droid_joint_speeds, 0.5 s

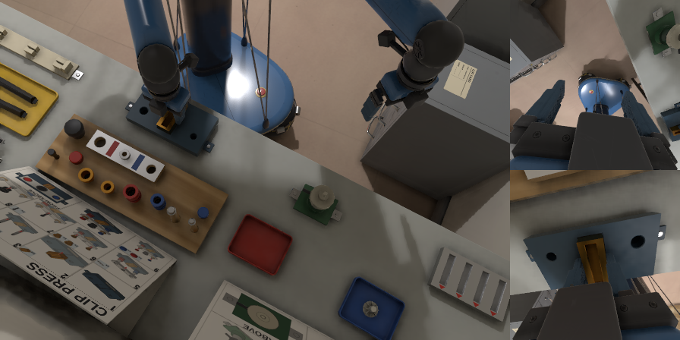R joints 6 -14 103 0 -88 43, 341 -242 45, 0 0 -100, -75 -66 0, 36. L joints -4 21 90 0 -111 4, 553 186 203, 0 0 -100, 0 -100 0, 94. Torso joints 830. Base. Camera 812 -277 1011, -26 17 -95, 36 93 7

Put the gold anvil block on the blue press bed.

[0.00, 0.01, -0.04, 0.00, 0.03, 0.00, 0.47, 0.00, 0.00, 0.00, 0.00, 0.00, 0.00, 0.00, 0.000, 0.000, 0.000, 0.000]
